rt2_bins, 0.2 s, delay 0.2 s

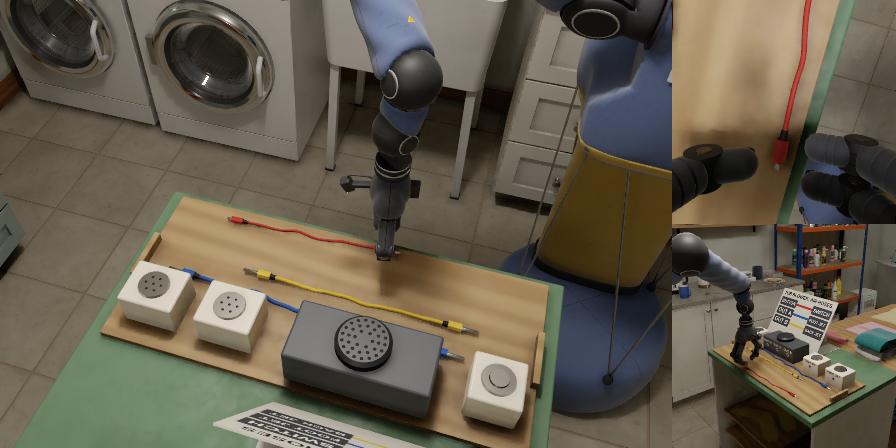R 529 -491 907, 0 0 -100, -97 -25 0, 32, tips 0 -30 159, 15 24 160, -15 24 160. Base. Camera 1268 -310 1858, -60 -23 -77, -36 93 1

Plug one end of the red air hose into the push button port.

0 128 127 126 128 128 128 210 128 128 128 128 127 127 128 127 127 128 128 128
